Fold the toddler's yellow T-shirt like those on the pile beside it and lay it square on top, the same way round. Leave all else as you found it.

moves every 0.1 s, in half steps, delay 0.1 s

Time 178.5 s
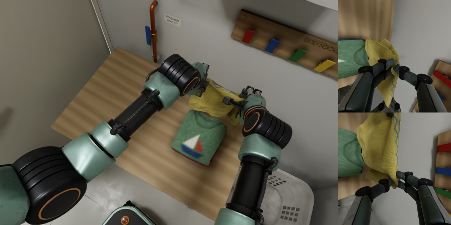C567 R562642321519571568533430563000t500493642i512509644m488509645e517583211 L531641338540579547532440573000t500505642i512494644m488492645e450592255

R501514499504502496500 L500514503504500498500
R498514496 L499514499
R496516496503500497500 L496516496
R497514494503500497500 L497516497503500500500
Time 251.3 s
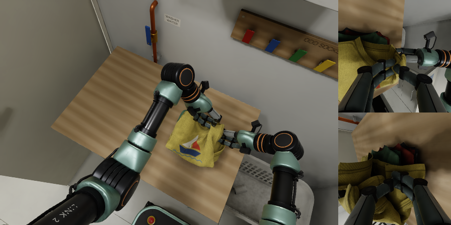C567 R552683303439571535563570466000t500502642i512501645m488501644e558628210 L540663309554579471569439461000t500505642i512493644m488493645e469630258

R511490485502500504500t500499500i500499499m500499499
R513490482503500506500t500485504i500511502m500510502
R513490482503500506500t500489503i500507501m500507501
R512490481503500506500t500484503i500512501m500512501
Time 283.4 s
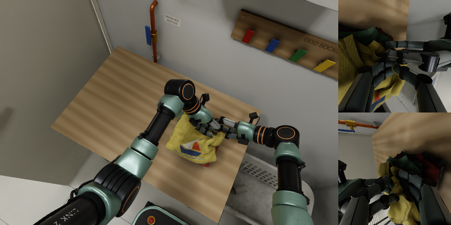C567 R549679313426553541547585475018t500482646i512517646m488517647e566618219 L544677306556577470567437462000t500505642i512493644m488493645e470632254

R515494487t500499500i500501500m500501500 L499498499501500501500
R516494488 L499500499503500503500
R515494487t500499500i500501500
R518492484t500499500m500501500
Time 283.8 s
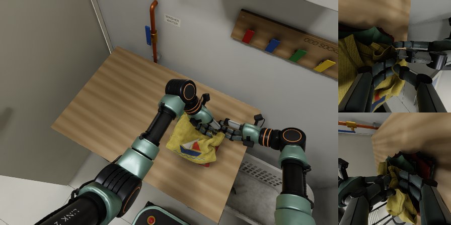C567 R552678311426553541547585475020t500481646i512518646m488518647e567620217 L544678306555579471568438461000t500505642i512493644m488493645e470631254

R521490484t500498500i500502500m500502500 L499498499501500501500
R522490482 L499498501502500504500
R522490482t500498500i500502500m500502500 L502500504503500506500
R520492481 L502500507505500507500
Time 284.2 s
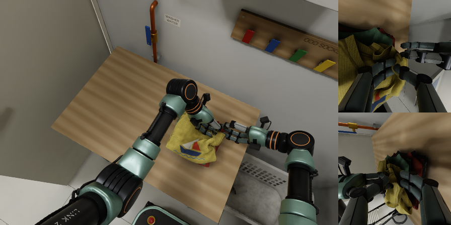C567 R557677307426553541547585475024t500479646i512520646m488520647e568622214 L544678307553580472570440461000t500505642i512493644m488493645e471631255

R521492484i500502500m500502500 L500500506505500507500
R521490484t500499500i500501500m500501500 L500498506505500507500
R521490484t500498500i500502500m500502500 L500498506505500507500
R520490481m500501500 L500498506505500507500
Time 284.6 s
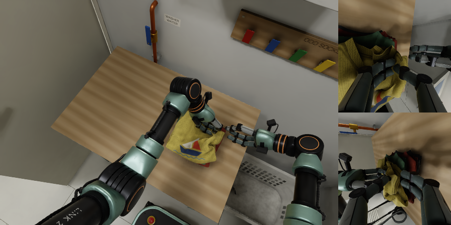C567 R561675304426553541547585474026t500478646i512521646m488521647e570624211 L544678308549584475573445459000t500505642i512493644m488493645e473630255

R522490482t500498500i500502500m500502500 L499498507503500506500
R522490482m500501500 L500498508503500506500
R519492485 L502500507505498507500
R512494490 L500498503
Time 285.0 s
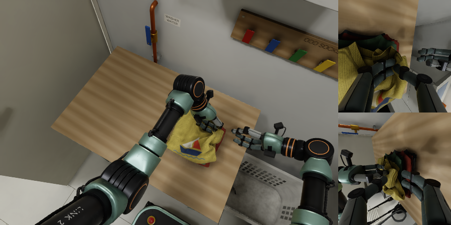C567 R566674301426553541547585475030t500476646i512523646m488523647e572625209 L544678310545586477575450458000t500505642i512493644m488493645e475628256

hold
hold
hold
hold
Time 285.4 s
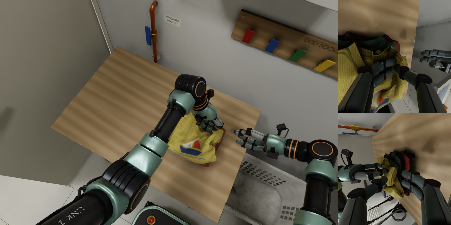C567 R567674301426553541546585475030t500476646i512523646m488523647e573625208 L544678310544587477576450458000t500505642i512493644m488493645e475628256

hold
R497498500
hold
hold
R499498499
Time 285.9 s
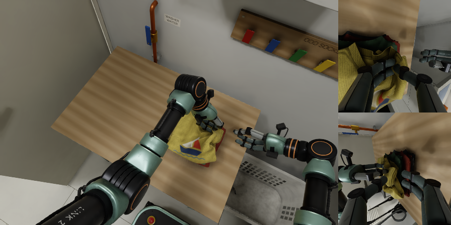C567 R566674301425553541546585474030t500476646i512523646m488523647e573625209 L544678310544587477576450458000t500505642i512493644m488493645e475628256

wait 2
L496496504500500503500
L493492510502500504500
L491488513502500504500
L491490513502500504500
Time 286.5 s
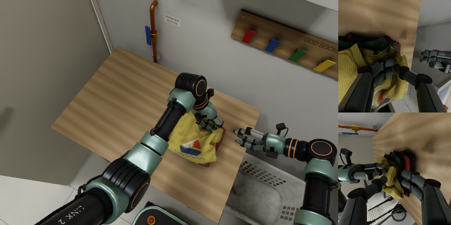C567 R566674301426553541546585475030t500476646i512523646m488523647e573625209 L543677312542588478577452457000t500505642i512493644m488493645e476627258

L491494513
L492496512
L491500510
L491500510
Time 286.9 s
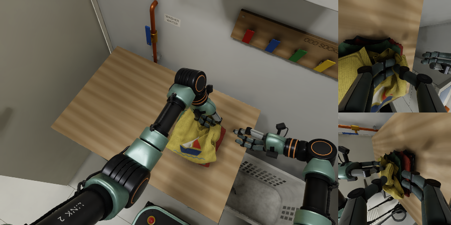C567 R566674301426553541546585475030t500476646i512523646m488523647e573625209 L542677315541588478577453457000t500505642i512493644m488493645e475626260

L493504505
L497504500
L500506497
L500506497
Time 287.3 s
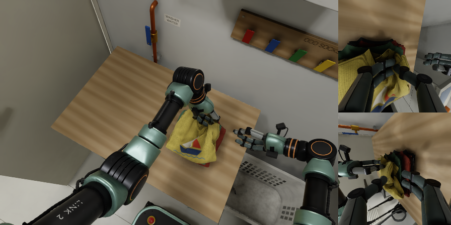C567 R566674301426553541546585475030t500476646i512523646m488523647e573625209 L541678316541588478577453457000t500505642i512493644m488493645e475626261

L499502499t500484491i500513494m500513494
L496498499t500498499i500503499m500502499
L494496500t500507503i500495502m500495502
Lt500511503i500492502m500491502
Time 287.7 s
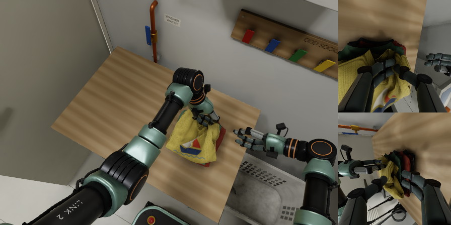C567 R566674301426553541546585475030t500476646i512523646m488523647e573625209 L541679316541588478577453457000t500506643i512492645m488493645e474626261

L494496500t500512503i500491502m500490502
Lt500507501i500495501m500494501
L494498500t500505500i500496500m500496500
L494498500t500503500i500496500m500497500
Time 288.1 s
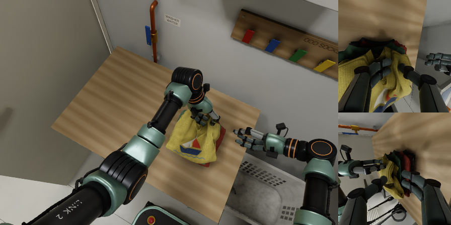C567 R566674301426553541546585475030t500476646i512523646m488523647e573625209 L540678317541588478577453457016t500517646i512485647m488484647e474626261

Lt500504500i500496500m500496500
L496496499
Li500498500
hold
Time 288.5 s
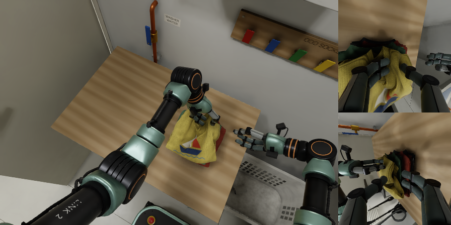C567 R566674301426553541546585475030t500476646i512523646m488523647e573625209 L539678317541588478577453457023t500521646i512481647m488481647e474626261

L499498499
hold
Li500499500m500498500
L494490500
L492482500t500502500i500498500m500498500
L490476502
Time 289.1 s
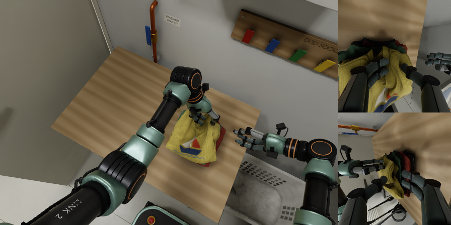C567 R566674301425553541546585475030t500476646i512523646m488523647e573625209 L539677317541588478577453457025t500522646i512479647m488479647e473626261

L492476500t500502500i500498500m500498500
L492478500
L490478499t500503500i500496500m500496500
L484474499503500503500i500497500
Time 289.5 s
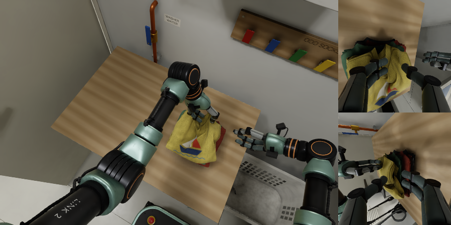C567 R566674301426553541546585475030t500476646i512523646m488523647e573625209 L537673318541588478577453457029t500524646i512477647m488477647e472626262

L480470501503500506500t500503500i500497500m500497500
L477468498503502506500t500504500i500496500m500496500
L477468498503500506500
L476468500505500507500t500505500i500495500m500496500
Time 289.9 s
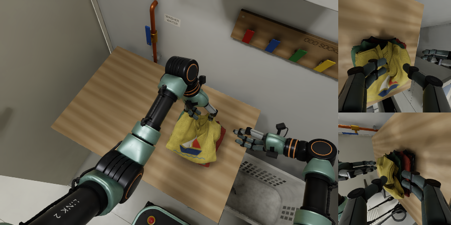C567 R566674301425553541546585475030t500476646i512523646m488523647e573625209 L533667318539590480579457456037t500528646i512473647m488473647e471627261

L476466500505500507500t500503500i500497500
L476466500502500507500t500505500i500495500m500495500
L477472498502500507500
L486480498
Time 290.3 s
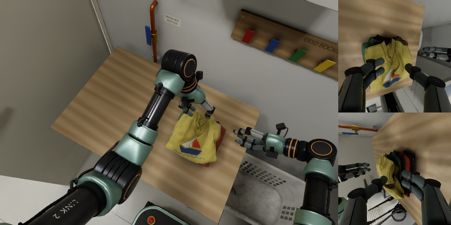C567 R566674301425553541546585475030t500476646i512523646m488523647e573625209 L528661319534592483581462455046t500532646i512469647m488469647e470627262

Li500499500
hold
hold
L503504500502500504500t500497499i500502499m500502499
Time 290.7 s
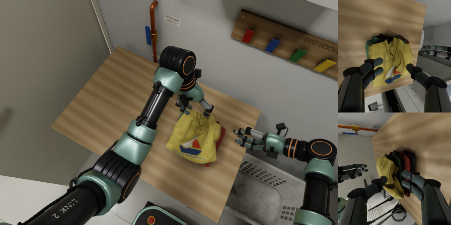C567 R566674301426553541546585475030t500476646i512523646m488523647e573625209 L527659318533593483581463455050t500534646i512467647m488467647e470627262

L507510501506500508500t500491498i500506499m500507499
L508514500506500511500t500498500i500502500m500502500
L508514500506500511500t500490498i500508499m500508499
L508514500505500510500t500499501i500502501m500502501
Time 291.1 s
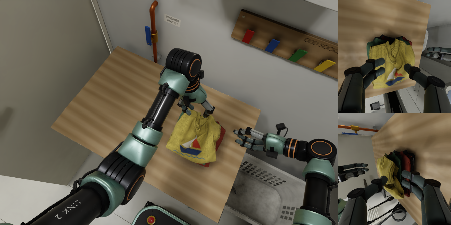C567 R566674301426553541546585475030t500476646i512523646m488523647e573625209 L529662319527595486583470454040t500529645i512471646m488471646e474627260

L507514501506500508500t500495499i500504499m500504499
L507516501507500510500t500487497i500510498m500511498
L507516501506500511500t500497501i500504500m500505500
L508514500506500511500t500499502i500503501m500503501
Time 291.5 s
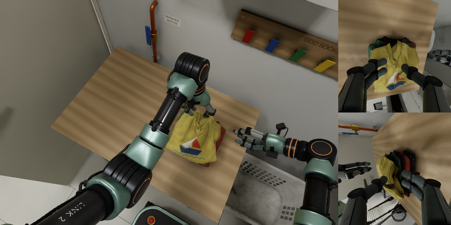C567 R566674301426553541546585475030t500476646i512523646m488523647e573625209 L530666320520598490585478453022t500518643i512479645m488480645e478626259

L508514500506500511500t500500502i500502501m500502501
L507514501506500511500i500503501
L507514501507500510500t500495500i500504500m500505500
L507514501506500508500i500504500m500504500
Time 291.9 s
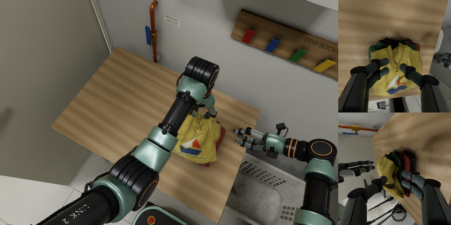C567 R566674301426553541546585475030t500476646i512523646m488523647e573625209 L532670321511599495587488452018t500518645i512482646m488483646e481624258

L507516498505500510500t500495498i500504499m500503499
L506516500505500507500t500488495i500510497m500509497
L501520499503500506500t500498500i500501500m500501500
L501520499503500506500t500494499i500504499m500505499
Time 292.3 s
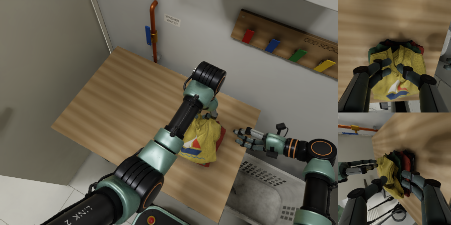C567 R566674301425553541546585475030t500476646i512523646m488523647e573625209 L533674321507600497587493451004t500510643i512488645m488488645e484623257

L501520499t500507503i500497502m500497502
L501520499503500503500
L500520497504500504500t500506502
L501520499503500506500
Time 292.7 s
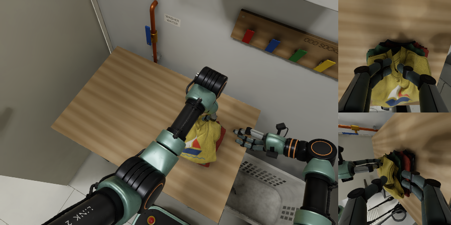C567 R566674301426553541546585475030t500476646i512523646m488523647e573625209 L534679321503600500587497451013t500516645i512485647m488486647e485623256

L501520499
L500510500501498501500
hold
Lm500499500
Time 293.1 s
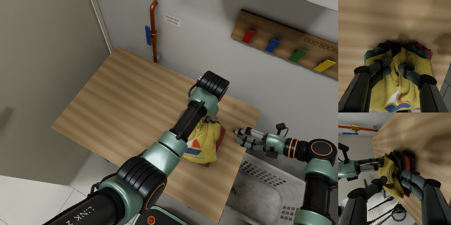C567 R566674301426553541546585475030t500476646i512523646m488523647e573625209 L534681321502600500588499452013t500516646i512485647m488486647e485622256

hold
Lt500502500i500498500m500497500
L499502499
L497504500500500497500t500504500i500496500m500495500
L496502502498500496500m500495500
Lt500504500i500496500m500494500
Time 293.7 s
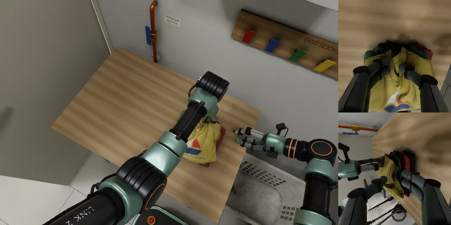C567 R566674301425553541546585475030t500476646i512523646m488523647e573625209 L534682321503600500588498452019t500519646i512483647m488483646e484623257

L497498500t500505500i500497500m500494501
Li500496500m500493501
L497498500t500504500i500496500m500493501
Lt500504500i500496500m500492500
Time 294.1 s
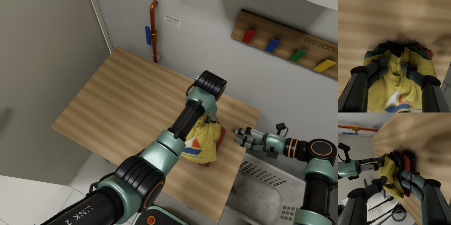C567 R566674301425553541546585475030t500476646i512523646m488523647e573625209 L534682322504600500588497452030t500524646i512478647m488476647e484623257

L497498500i500496500m500492500
Lt500504500i500496500m500492500
L497498500499500499500i500496500m500493500
L496498499t500505500i500495500m500494500
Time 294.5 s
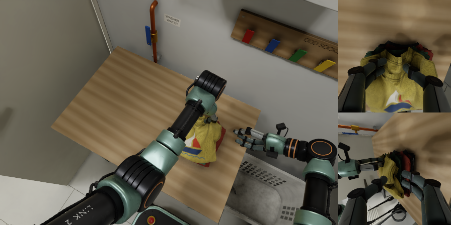C567 R566674301426553541546585475030t500476646i512523646m488523647e573625209 L534682322504600499588496452039t500527646i512474647m488469647e484622258

Lm500495500
L496500499t500505500i500495500m500495500
Lt500504500m500495500
L497498500
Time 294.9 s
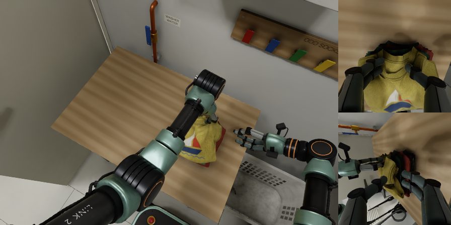C567 R566674301425553541546585475030t500476646i512523646m488523647e573625209 L533682322504600499588496452048t500532645i512469647m488465646e484622258

L497498500m500497500
Lm500498500
Lm500499500
Lm500500501
L499496499
L499490499m500501500
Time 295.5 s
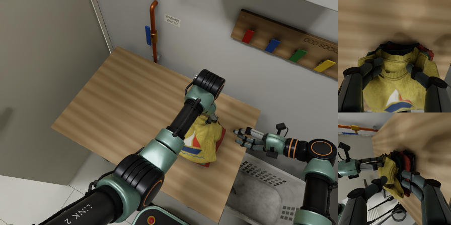C567 R566674301425553541546585475030t500476646i512523646m488523647e573625209 L533682322504600499588496452051t500534645i512467647m488465647e484622258

L499482499
L497478497m500501500
L498476496m500501500
L500476497
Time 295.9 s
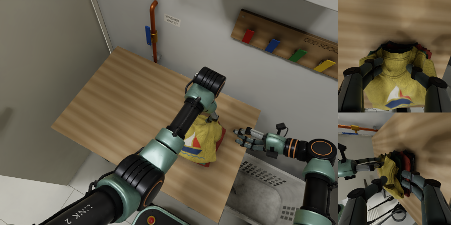C567 R566674301425553541546585475030t500476646i512523646m488523647e573625209 L533678322504600499588496452050t500534645i512467647m488466647e484622258

L497476497500502497500t500502500i500498500m500499500
L490472499498502493500m500499500
L482470499495500490500t500503500i500497500m500498500
L477464501492500488500
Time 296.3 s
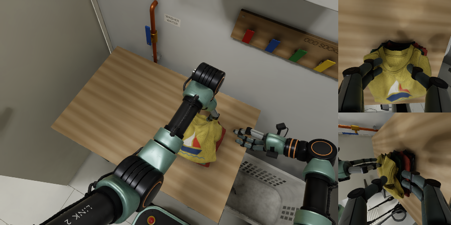C567 R567674301425553541546585475030t500476646i512523646m488523647e573625209 L532673322508600498587492452053t500536645i512466647m488465647e482624258

L476464500492500488500t500503500i500497500m500497500
L476466500492500488500m500498500
L477466498492500488500t500503500i500496500m500497500
L476464500492500488500i500497500
